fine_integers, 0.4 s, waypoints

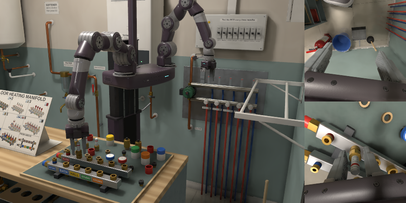R 194 -605 953, 0 0 -100, 55 84 0, 35. L 323 257 1153, 0 0 -100, 0 100 0, 94. Base. Camera 1166 -1248 1505, -62 73 -28, 76 65 0
19374,-60452,95344,-8951,-30098,-65,3532,32334,25674,115337,1,-31397,-1,9400,0,0,0

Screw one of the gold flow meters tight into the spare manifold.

19357,-60488,95359,5800,-30908,-32,3532,32379,25683,115330,-1,-31405,11,9400,-13,46,3
